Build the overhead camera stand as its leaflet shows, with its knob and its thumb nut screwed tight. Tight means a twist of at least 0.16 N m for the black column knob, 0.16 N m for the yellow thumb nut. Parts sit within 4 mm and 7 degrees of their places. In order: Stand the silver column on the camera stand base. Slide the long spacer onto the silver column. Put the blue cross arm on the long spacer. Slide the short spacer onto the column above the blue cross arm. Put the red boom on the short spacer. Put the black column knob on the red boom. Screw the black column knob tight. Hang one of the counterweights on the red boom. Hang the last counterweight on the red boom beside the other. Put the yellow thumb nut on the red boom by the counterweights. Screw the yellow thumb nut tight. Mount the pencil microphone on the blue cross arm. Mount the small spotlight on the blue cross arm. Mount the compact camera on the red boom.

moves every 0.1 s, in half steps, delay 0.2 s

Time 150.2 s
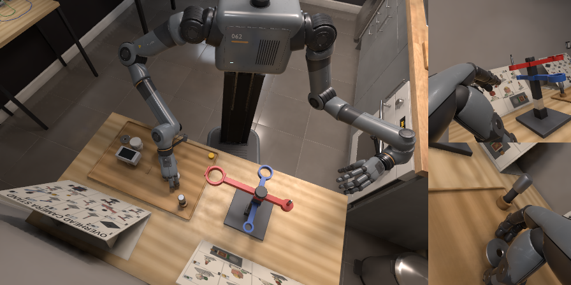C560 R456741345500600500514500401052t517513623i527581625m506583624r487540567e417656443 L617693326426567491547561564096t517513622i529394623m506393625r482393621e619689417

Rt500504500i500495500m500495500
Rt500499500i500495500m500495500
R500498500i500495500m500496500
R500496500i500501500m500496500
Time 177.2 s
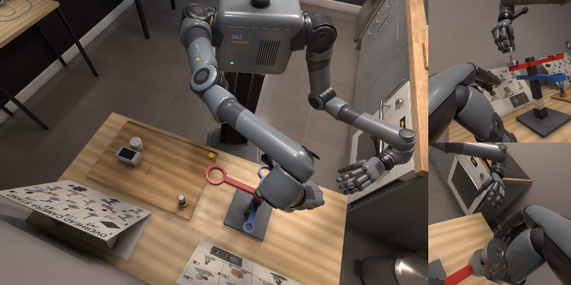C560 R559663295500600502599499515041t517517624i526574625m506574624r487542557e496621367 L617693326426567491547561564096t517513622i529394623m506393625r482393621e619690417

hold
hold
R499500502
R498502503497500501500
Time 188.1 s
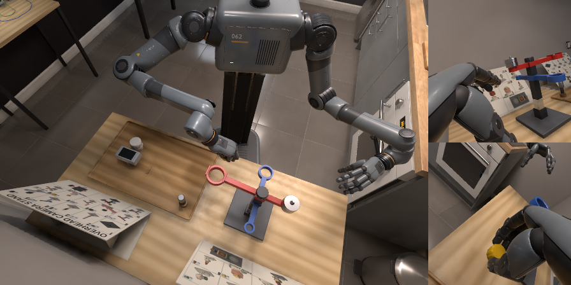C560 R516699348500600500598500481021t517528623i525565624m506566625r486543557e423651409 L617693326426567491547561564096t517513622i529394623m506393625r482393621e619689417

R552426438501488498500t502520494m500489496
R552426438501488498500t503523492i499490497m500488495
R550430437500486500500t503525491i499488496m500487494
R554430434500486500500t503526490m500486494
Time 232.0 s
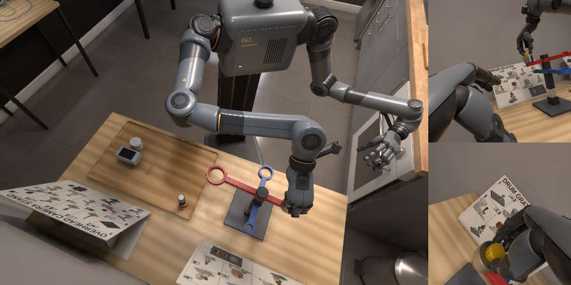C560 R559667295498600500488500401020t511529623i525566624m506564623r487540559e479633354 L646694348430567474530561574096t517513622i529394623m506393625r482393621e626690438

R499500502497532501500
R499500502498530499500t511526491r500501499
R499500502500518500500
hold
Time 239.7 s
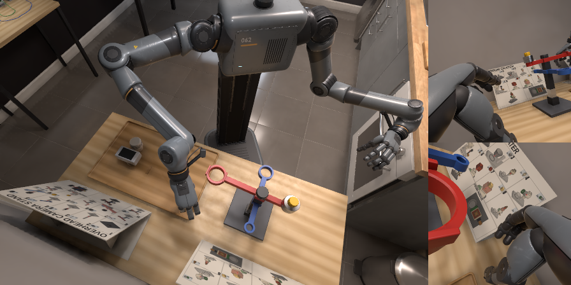C560 R477700305500600499531500405049t517514623i527580625m506579624r487540567e420623401 L646694348430567474530561574096t517513622i529394623m506393625r482393621e626690438

R472536528503490499500
R486526513500496500500
R495518504
R499510502
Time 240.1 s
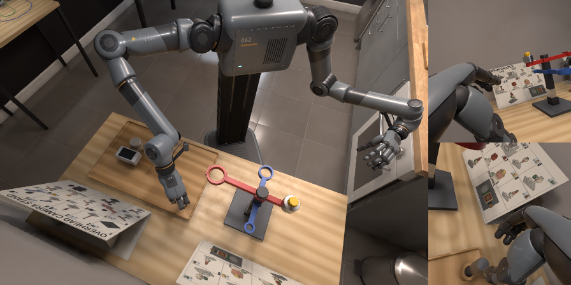C560 R469709313500600500539500408049t517514623i527580625m506579624r487540567e418620405 L646694348430567474530561574096t517513622i529394623m506393625r482393621e626690438

R502504501
hold
hold
hold
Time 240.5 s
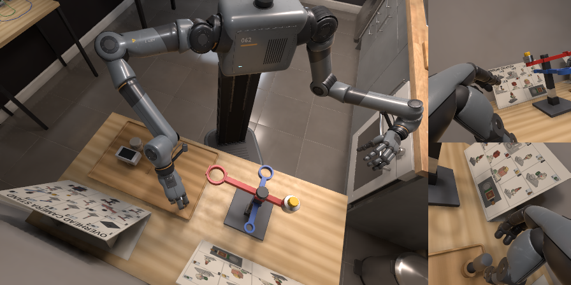C560 R469711314500600500539500408049t517514623i527580625m506579624r487540567e418621405 L646694348430567474530561574096t517513622i529394623m506393625r482393621e626690438

R498508499
R498518499
R499532502
R501542503
R500542500
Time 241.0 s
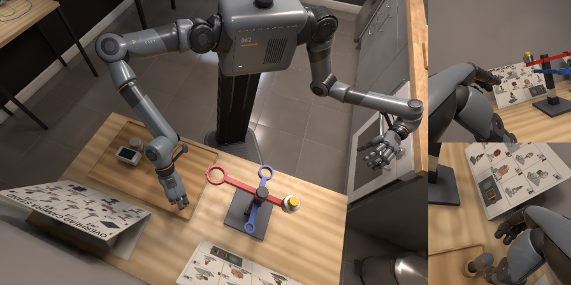C560 R469715314500600500539500408049t517514623i527580625m506579624r487540567e419624404 L646694348430567474530561574096t517513622i529394623m506393625r482393621e626690438

R498534499
R500522500
R500512500
R502504501
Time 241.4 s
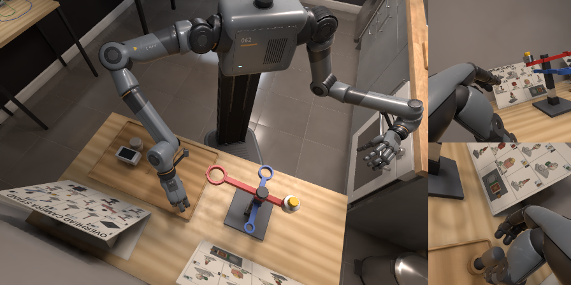C560 R468723314500600500539500408049t517514623i527580625m506579624r487540567e419630404 L646694348430567474530560574096t517513622i529394623m506393625r482393621e626690438

hold
hold
Rt500503500i500497500m500498500
Rt500505500i500495500m500495500
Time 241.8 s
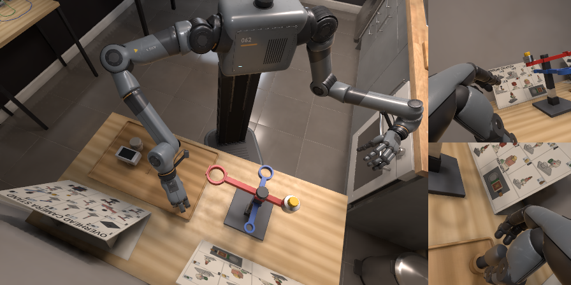C560 R469723314500600500539500408049t517514623i527580625m506579624r487540567e419631404 L646694348430567474530561574096t517513622i529394623m506393625r482393621e626690438

hold
Rt500504500i500495500m500495500
Rt500504500i500495500m500496500
Ri500495500m500496500
Rt500503500i500495500m500496500
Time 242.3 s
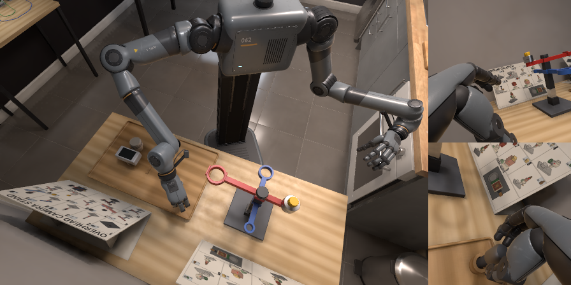C560 R469723314500600500539500408036t517520623i526573625m506573624r487540567e419631404 L646694348430567474530561574096t517513622i529394623m506393625r482393621e626690438

Rt500503500i500495500m500496500
Rt500504500i500495500m500496500
Rt500504500i500495500m500496500
Rt500504500i500495500m500496500
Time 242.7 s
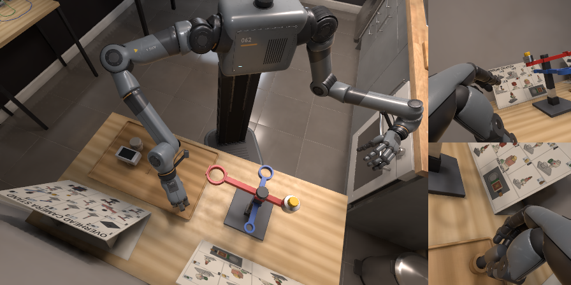C560 R469723314500600500539500408028t517523623i525567625m506568624r487540567e419631404 L646694348430567474530561574096t517513622i529394623m506393625r482393621e626690438

Rt500501500i500495500m500496500
Rt500499500i500501500m500495500
R499496502t500506499i500497499m500499499
R497492501t502518495i499492497m500495497r500501498
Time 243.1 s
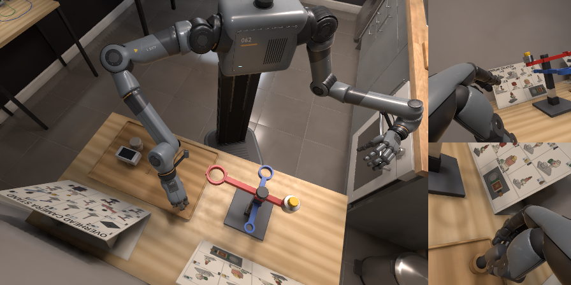C560 R469723314500600500539500408023t517524624i525563625m506563625r487540567e419631404 L646694348430567474530561574096t517513622i529394623m506393625r482393621e626690438

R499482502t502523494i499489497m500493497r500500497
R501472503t502520494m500492497r500500497
R499460502i499489497m500491497r500500497
R500454500t503522494i499487496m500489496r500500497
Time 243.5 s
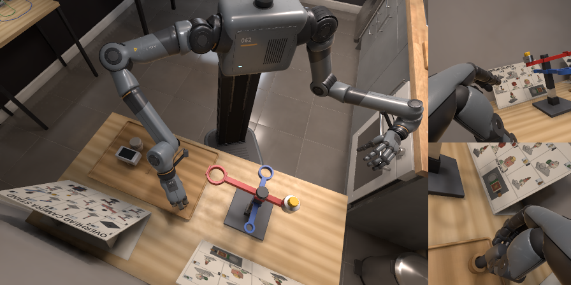C560 R468720314500600500539500408020t517527623i525563625m506564624r487540564e419628404 L646694348430567474530560574096t517513622i529394623m506393625r482393621e626690438

R500464500t503524492i499486495m500488495r500500497
R500478500t503527490i499485494m500487494r500500497
R500490500
Rr500501497
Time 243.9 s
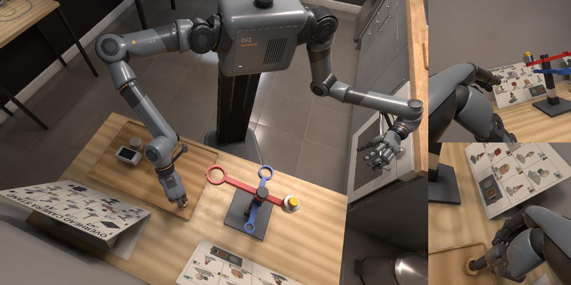C560 R468713314500600500539500408019t516527623i525562625m506563624r487540561e418622405 L646694348430567474530561574096t517513622i529394623m506393625r482393621e626690438

Rt504524492i499487496m500489495
Rt503519495i499490497m500491497
R503498499r500501499
R507490495500496500500
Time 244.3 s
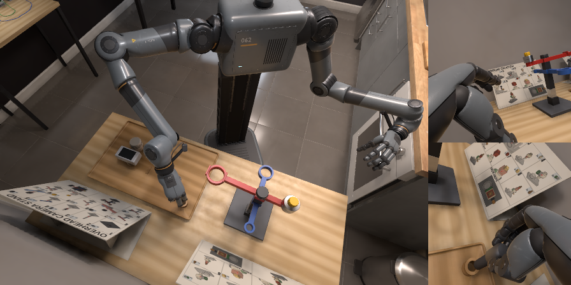C560 R468712314500600500539500408019t516527623i525563625m506563624r487541557e418621405 L646694348430567474530560574096t517513622i529394623m506393625r482393621e626690438

R518480489500490500500m500491496r500501499
R532466481500482500500
R548452472500474500500e511488469 Le502500501
R561438466500468500500t503521493i499488496
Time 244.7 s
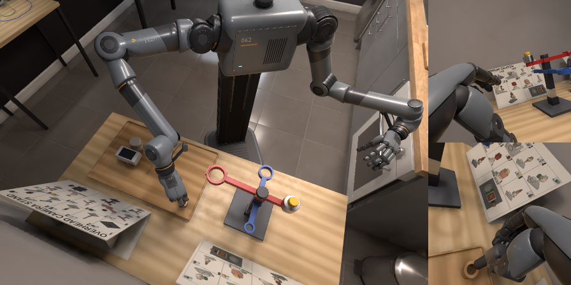C560 R471709313500600500544500410019t517527623i525563625m506563624r486542556e419620403 L646694348430567474530560574096t517513622i529394623m506393625r482393621e626690438

R568434463502464501500t503524492i499487495m500489495
R573436461502462501500t503526491i499486495m500488495
R575438462500462500500t504527490i499485495m500487494
R575440462500462500500
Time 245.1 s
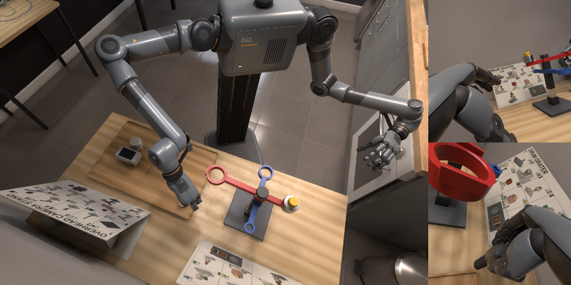C560 R486694304500600500567501426019t517527623i525562624m506563624r486542556e423620394 L646694348430567474530560574096t517513622i529394623m506393625r482393621e627690438

R575440462500464500500
R577442459500464500500t503524492i499486495m500489495
R578444457500464500500t503527490i499485494m500487494
R580446458498464499500
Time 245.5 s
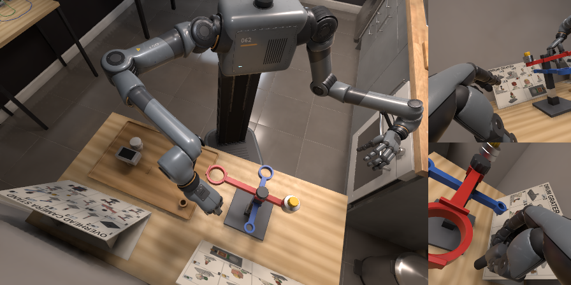C560 R501683297500600500583501445019t517528623i525563625m506563624r486542556e432625380 L646694348430567474530560574096t517513622i529394623m506393625r482393621e627690438

R579450460498464499500
R578458462500464500500i499485495
R577466463500466500500e591494439
R563480471500474500500
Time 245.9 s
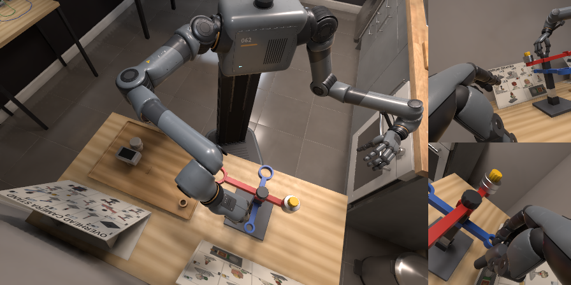C560 R518672288500600500595500470019t517528623i525562624m506563624r486542556e448627365 L646694348430567474530560574096t517513622i529394623m506393625r482393621e627690438

R543494478497484501500
R520510489498492499500
R503516495t503524492i499487495m500489495
R497516498500500500500t503521493i499488496m500490496
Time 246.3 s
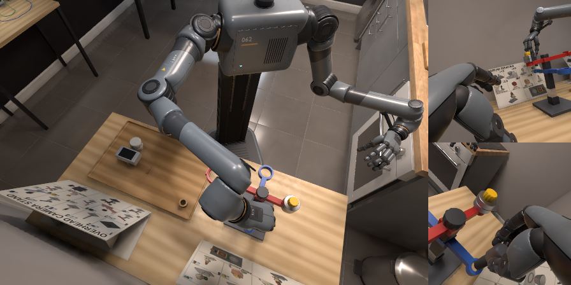C560 R531669282500600500599500487019t517528623i525562625m506563624r486542556e461627358 L646694348430567474530560574096t517513622i529394623m506393625r482393621e626690438

R498508499t502518494i499489496m500491496
R500504500
hold
hold
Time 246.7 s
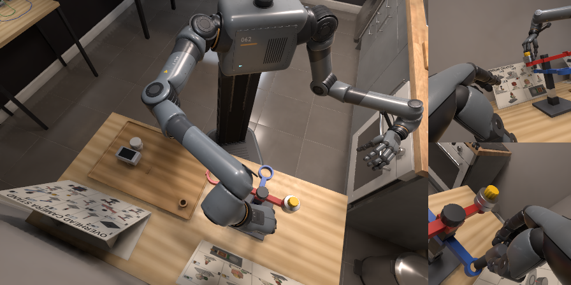C560 R530672282500600500599500488019t517527623i525562624m506563624r486542556e462628358 L646694348430567474530560574096t517513622i529394623m506393625r482393621e627690438

hold
R497500501
R496502502
R496506502
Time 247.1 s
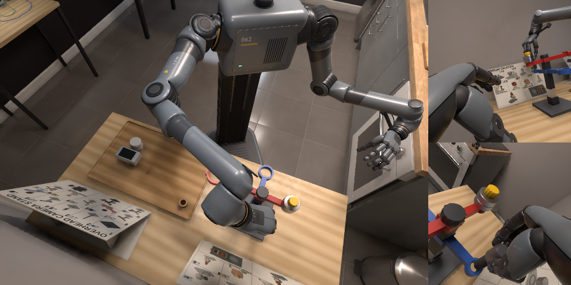C560 R530672282500600500599500488019t517527623i525562624m506563624r486542556e462628358 L646694348430567474530560574096t517513622i529394623m506393625r482393621e627690438

R496508502
R499510502
R500512500
R500516500
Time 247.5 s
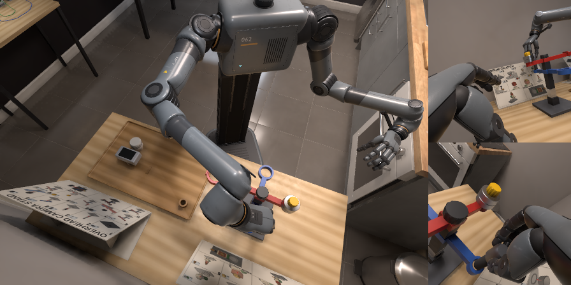C560 R530674282500600500599500488019t517527623i525562624m506563624r486542556e461629359 L646694348430567474530560574096t517513622i529394623m506393625r482393621e627690438

R499522502501500498500t503521494
R499532502t503524492i499488496m500490495
R498536499t502520495i499490497m500492497
R498538499
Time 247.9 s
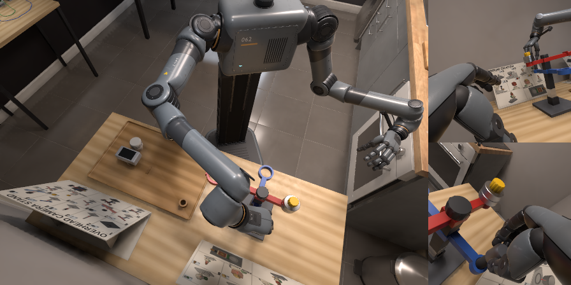C560 R530679282501600501599499488019t517527623i525562624m506563624r486542556e461631359 L646694348430567474530561574096t517513622i529394623m506393625r482393621e627690438

R500536500
R500528500m500491496
R499520502
R499514502
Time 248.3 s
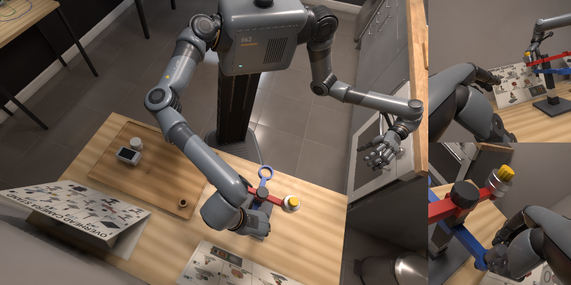C560 R530686282501600501599499488019t517527624i525562625m506564624r486542556e462635359 L646694348430567474530560574096t517513622i529394623m506393625r482393621e627690438

R502508501e498494499
Re499494497
hold
Rt503521493
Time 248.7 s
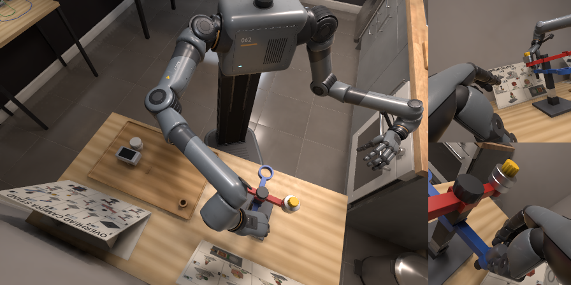C560 R530688282501600500599499488019t516527624i525562625m506564624r486542556e462635359 L646694348430567474530560574096t517513622i529394623m506393625r482393621e627690438

Rt503519494
Rt502515496i499492498m500493498
Rt501505499i500497499m500498499
Rt500499500i500501500m500501500
Rt500499500i500501500
Rt500498500i500502500m500502500
Rt500498500i500502500m500502500
